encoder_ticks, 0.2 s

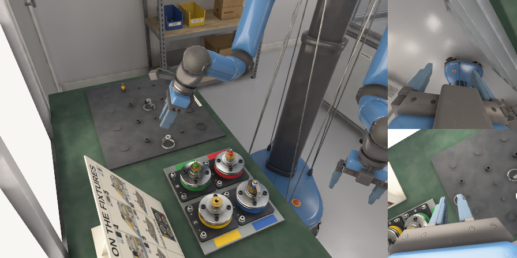R joints 4 18 104 -19 -104 -139, 574 -323 130, 26 -33 -91, -79 -61 -1, 27. L joints 4 9 105 0 -114 -4, 477 240 46, 0 0 -100, 0 -100 0, 94. Torso joints 725. Base. Camera 1133 81 704, -66 -36 -66, -49 87 2
2098,2255,3228,1836,868,464,27,2089,2148,3242,2049,754,2007,94,725,0,0,2048

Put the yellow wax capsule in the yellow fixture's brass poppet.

2179,2221,3266,1844,877,419,27,2088,2147,3242,2048,754,2008,94,725,0,0,2048
